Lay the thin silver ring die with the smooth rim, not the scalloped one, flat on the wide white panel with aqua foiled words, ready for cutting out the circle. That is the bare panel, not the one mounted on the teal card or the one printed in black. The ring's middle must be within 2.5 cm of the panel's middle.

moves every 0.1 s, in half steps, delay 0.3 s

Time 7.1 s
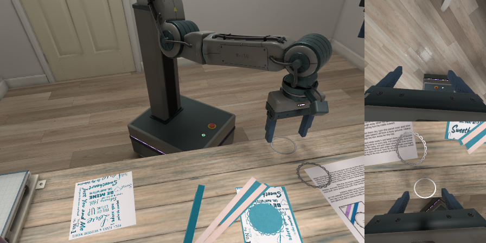C540 R556615363500600500401500484078e492572426 L664601485500600500441500420110e592565538

R500502502
R500500502
hold
hold
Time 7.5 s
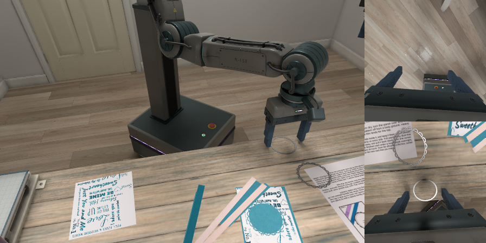C540 R556618363501600500401501484078e492573427 L664601485500600500441500420110e592565538

hold
R498498502
R498500502
R498504502
R498506502
R500508502500500502500
R500508502
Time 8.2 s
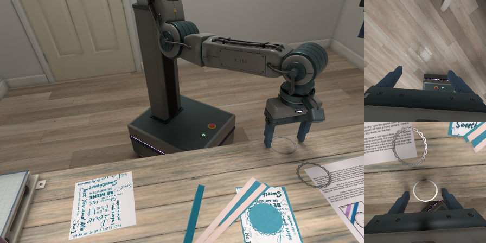C540 R556619363501600500401501484078e492573427 L664601485500600500441500420110e592565538

R500506502
R498504502
hold
hold
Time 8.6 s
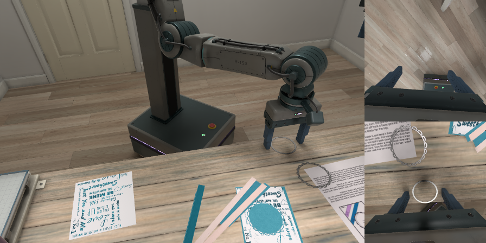C540 R556621363500600500401500484078e492573427 L664601485500600500441500420110e592565538

R498502502500500500497
hold
hold
hold
R500502502500500500497
